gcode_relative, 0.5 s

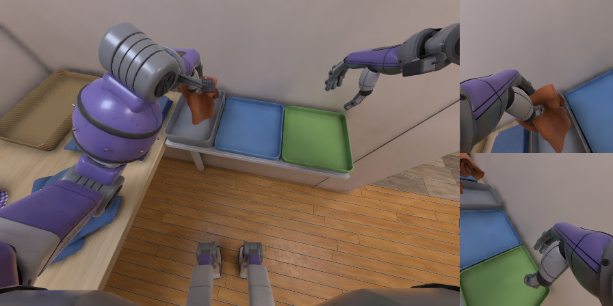R 464 -279 1003, 0 0 -100, 94 34 0, 55, tips 15 12 124, 21 82 125, 4 82 125, -13 83 122. L 490 84 1002, 24 -2 -97, -97 9 -24, 10, tips 20 -42 122, 20 -68 125, 4 -66 124, -12 -61 121. Base. Head 0 63. Camera 146 0 1303, 46 0 -89, 0 -100 0

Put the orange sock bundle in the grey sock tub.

T1 G91 G1 X0.0 Y0.0 Z0.0 A0.0 B0.0 C0.0 S55.1
T2 G91 G1 X24.9 Y3.3 Z-11.6 A0.0 B0.0 C-0.7 S0.0
